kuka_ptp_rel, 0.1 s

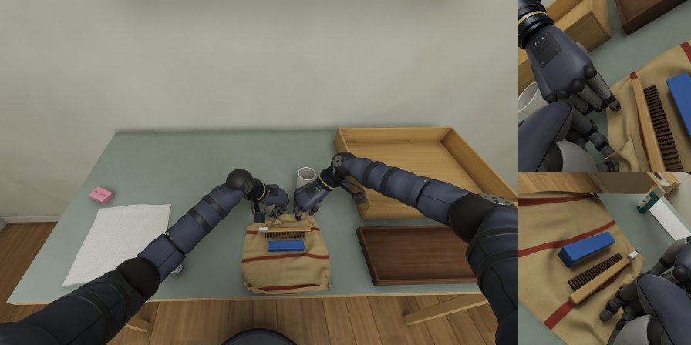R joints 61 34 -86 66 112 -67 -94, 512 -156 15, 1 -1 -100, -40 92 -1, 19, tips 15 22 124, 15 69 125, 7 44 74, -10 40 66, -22 39 60. L joints 32 7 -45 79 -134 65 148, 512 -56 26, 1 -2 -100, -33 95 -2, 0, tips 16 -39 123, 18 -54 124, 7 -45 63, -10 -43 56, -22 -42 51. Torso joints 805. Base. Head 0 49. Camera 127 0 674, 66 0 -75, 0 -100 0

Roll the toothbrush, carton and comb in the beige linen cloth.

R: GRIP(13.4)
R: SET_thumb({thumb_x 0.8, thumb_y 6.4, thumb_z -1.1})
R: SET_index({index_x 0.8, index_y -7.0, index_z -1.7})
R: SET_little({little_x 0.8, little_y 0.0, little_z -1.1})
L: GRIP(0.3)
